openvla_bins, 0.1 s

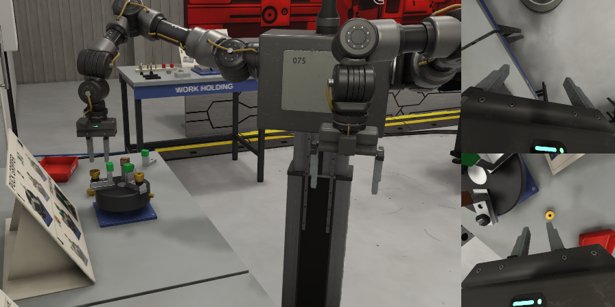R -400 13 1541, -1 95 32, -100 1 -7, 33. L 231 63 1029, -1 94 33, 97 9 -23, 110. Base. Camera 651, 1 -94 -33

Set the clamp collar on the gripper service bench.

144 124 121 128 137 131 77 128 128 128 128 128 128 255 128 128 128
